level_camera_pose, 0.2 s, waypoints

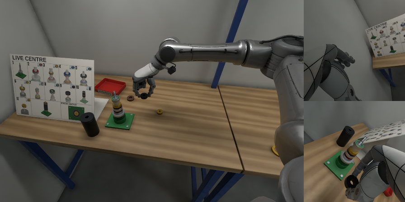R -36 418 513, 1 100 1, -100 1 -6, 16, tips 15 28 134, 16 71 135, 7 49 67, -11 47 60. L -630 57 117, 0 100 0, 34 0 -94, 104, tips 9 10 133, 25 -112 135, 7 -113 135, -11 -113 131. Base. Head -20 41. Camera 557, 0 66 75, 100 0 0
R491605378501600501400501494016t500500500i500500500m500500500r500500500 L343514279500600500534500406104t500500500i500500500m500500500r500500500 B500500500 E500500

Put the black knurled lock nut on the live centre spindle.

R484597376500600500411500453001t501517496i502485496 L342514279500600500534500406104
